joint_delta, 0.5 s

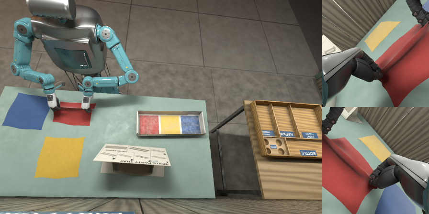R joints 35 27 -53 122 8 -89 53, 449 -95 862, 5 1 -100, 99 11 6, 0, tips 16 35 125, 21 49 125, 4 46 125. L joints 56 37 -78 123 17 -84 74, 447 105 860, 5 0 -100, -99 10 -5, 0, tips 16 -33 125, 21 -47 125, 4 -47 125. Torso joints 305. Base. Camera 964 476 2076, -42 11 -90, 0 99 13

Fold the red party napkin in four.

R527498513538487475494500t500509498i499495498m500498499 L537509507537490477506500t500488497i499505498m500503498
